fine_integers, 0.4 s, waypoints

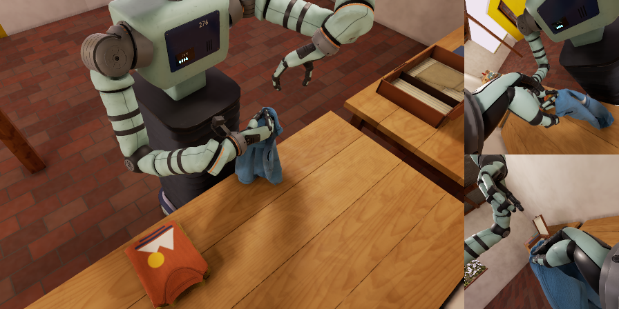R 358 17 1130, -57 82 -5, 82 57 0, 0, tips 13 33 105, 18 42 105, 4 40 106. L 397 64 1232, -1 0 -100, 56 83 0, 55, tips 13 -6 104, 18 -73 105, 4 -73 105. Base. Camera 754 -451 1713, -47 41 -78, 66 75 0
35846,1663,112979,-7676,-14816,-7387,0,1253,3308,10519,1813,4160,10536,373,3957,10613,39726,6350,123164,-9084,-29978,-26,5513,1275,-557,10441,1790,-7333,10517,369,-7327,10485,0,0,0

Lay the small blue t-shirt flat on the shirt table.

36086,1414,113746,-7921,-15357,-7254,0,1699,6723,8571,1479,1911,9273,446,2657,9782,40030,8559,123118,-6897,-30026,27,6715,1275,101,10433,1786,-7908,10506,372,-7965,10478,16,-1,0
